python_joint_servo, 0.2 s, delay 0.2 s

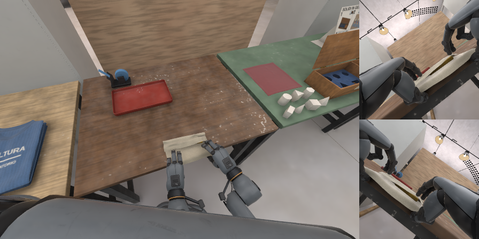R joints -31 27 -31 108 -14 19 20, 397 -95 10, 61 44 -66, 54 39 75, 46, tips 17 16 124, 26 77 125, 6 78 125, -13 40 67. L joints 5 29 -88 95 -76 -97 114, 339 41 11, 73 16 -66, -64 -14 -75, 46, tips 17 -15 124, 26 -78 125, 6 -78 125, -13 -40 67. Torso joints 709. Base. Head 6 54. Camera 123 7 633, 58 6 -81, 10 -100 0
right.servo_j([-0.550, 0.472, -0.546, 1.888, -0.251, 0.337, 0.342])
right.gripper.move(0.046)
right.move_thumb(0.017, 0.016, 0.124)
right.move_index(0.026, 0.077, 0.125)
right.move_middle(0.006, 0.078, 0.125)
right.move_ring(-0.013, 0.040, 0.067)
left.servo_j([0.087, 0.502, -1.533, 1.666, -1.325, -1.696, 1.990])
left.gripper.move(0.046)
left.move_thumb(0.017, -0.015, 0.124)
left.move_index(0.026, -0.078, 0.125)
left.move_middle(0.006, -0.078, 0.125)
left.move_ring(-0.013, -0.040, 0.067)
torso.move(0.709)
base.move(0.000, 0.000, 0.000)
head.move(0.097, 0.950)

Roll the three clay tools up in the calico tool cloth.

right.servo_j([-0.571, 0.494, -0.542, 1.952, -0.259, 0.304, 0.358])
right.move_middle(0.006, 0.077, 0.125)
left.servo_j([0.085, 0.519, -1.529, 1.731, -1.332, -1.704, 1.942])
left.gripper.move(0.047)
left.move_middle(0.006, -0.077, 0.125)
base.move(0.000, 0.000, 0.001)
